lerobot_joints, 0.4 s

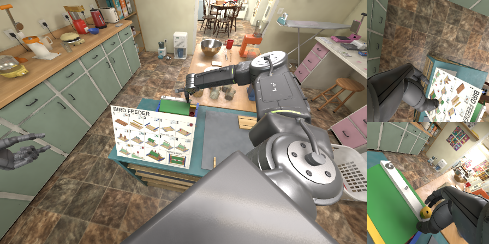R joints 95 59 -123 88 52 -49 83, 585 -403 169, -1 0 -100, 87 -50 -1, 42, tips 13 12 105, 20 67 105, 5 67 106, -8 34 56, -18 33 50. L joints 118 66 -118 108 117 -59 135, 504 201 356, 22 -89 -40, 2 -41 91, 25, tips 13 -13 105, 13 -66 106, 6 -37 62, -8 -34 56, -18 -33 50. Torso joints 881. Base. Head -35 52. Camera 115 -44 685, 50 -35 -79, -57 -82 0
{"right_j1.pos": 95.3, "right_j2.pos": 58.5, "right_j3.pos": -122.8, "right_j4.pos": 88.1, "right_j5.pos": 51.9, "right_j6.pos": -49.0, "right_j7.pos": 82.6, "right_grip.pos": 53, "right_thumb_x.pos": 12.9, "right_thumb_y.pos": 12.0, "right_thumb_z.pos": 104.6, "right_index_x.pos": 19.6, "right_index_y.pos": 66.8, "right_index_z.pos": 105.2, "right_middle_x.pos": 5.2, "right_middle_y.pos": 67.1, "right_middle_z.pos": 105.6, "right_ring_x.pos": -8.3, "right_ring_y.pos": 34.0, "right_ring_z.pos": 55.5, "right_little_x.pos": -18.0, "right_little_y.pos": 33.0, "right_little_z.pos": 50.1, "left_j1.pos": 117.9, "left_j2.pos": 65.6, "left_j3.pos": -118.2, "left_j4.pos": 108.4, "left_j5.pos": 117.0, "left_j6.pos": -59.2, "left_j7.pos": 134.9, "left_grip.pos": 31, "left_thumb_x.pos": 12.9, "left_thumb_y.pos": -13.1, "left_thumb_z.pos": 104.5, "left_index_x.pos": 12.9, "left_index_y.pos": -65.5, "left_index_z.pos": 105.7, "left_middle_x.pos": 5.5, "left_middle_y.pos": -36.6, "left_middle_z.pos": 62.4, "left_ring_x.pos": -8.4, "left_ring_y.pos": -33.8, "left_ring_z.pos": 55.6, "left_little_x.pos": -17.6, "left_little_y.pos": -33.2, "left_little_z.pos": 49.9, "t1.pos": 881.4, "forward.pos": 0.0, "left.pos": 0.0, "turn_left.pos": 0.0, "pan.pos": -35.0, "tilt.pos": 51.9}

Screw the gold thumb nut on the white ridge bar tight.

{"right_j1.pos": 93.3, "right_j2.pos": 63.5, "right_j3.pos": -120.1, "right_j4.pos": 80.5, "right_j5.pos": 92.0, "right_j6.pos": -27.2, "right_j7.pos": 6.5, "right_grip.pos": 52, "right_thumb_x.pos": 12.9, "right_thumb_y.pos": 12.1, "right_thumb_z.pos": 104.6, "right_index_x.pos": 19.6, "right_index_y.pos": 66.8, "right_index_z.pos": 105.2, "right_middle_x.pos": 5.2, "right_middle_y.pos": 68.0, "right_middle_z.pos": 105.5, "right_ring_x.pos": -8.4, "right_ring_y.pos": 34.0, "right_ring_z.pos": 55.6, "right_little_x.pos": -17.2, "right_little_y.pos": 32.5, "right_little_z.pos": 50.3, "left_j1.pos": 118.0, "left_j2.pos": 65.5, "left_j3.pos": -118.1, "left_j4.pos": 108.3, "left_j5.pos": 117.0, "left_j6.pos": -59.3, "left_j7.pos": 134.9, "left_grip.pos": 32, "left_thumb_x.pos": 13.0, "left_thumb_y.pos": -13.0, "left_thumb_z.pos": 104.5, "left_index_x.pos": 12.9, "left_index_y.pos": -65.6, "left_index_z.pos": 105.7, "left_middle_x.pos": 5.5, "left_middle_y.pos": -36.5, "left_middle_z.pos": 62.5, "left_ring_x.pos": -8.4, "left_ring_y.pos": -33.8, "left_ring_z.pos": 55.0, "left_little_x.pos": -17.5, "left_little_y.pos": -33.2, "left_little_z.pos": 49.9, "t1.pos": 880.3, "forward.pos": 0.0, "left.pos": 0.0, "turn_left.pos": 0.0, "pan.pos": -34.9, "tilt.pos": 51.9}
